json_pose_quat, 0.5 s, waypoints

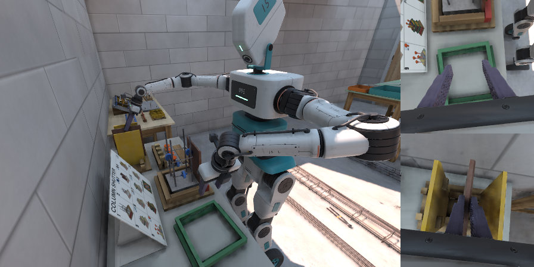R 697 -461 970, 49 1 -87, 3 -100 1, 12. L 424 242 960, 5 -42 -91, -99 -11 0, 60. Base. Camera 632 719 1439, -32 -84 -44, -93 37 -3
{"right": {"position": [0.697, -0.461, 0.970], "rotation": [0.001, 0.967, 0.018, 0.256], "gripper": 0.012}, "left": {"position": [0.424, 0.242, 0.960], "rotation": [0.145, 0.729, -0.650, 0.162], "gripper": 0.060}, "base": [0.000, 0.000, 0.000]}

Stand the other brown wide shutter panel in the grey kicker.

{"right": {"position": [0.665, -0.460, 1.050], "rotation": [-0.006, 0.966, 0.014, 0.258], "gripper": 0.000}, "left": {"position": [0.423, 0.242, 0.960]}, "base": [0.000, 0.000, -0.001]}
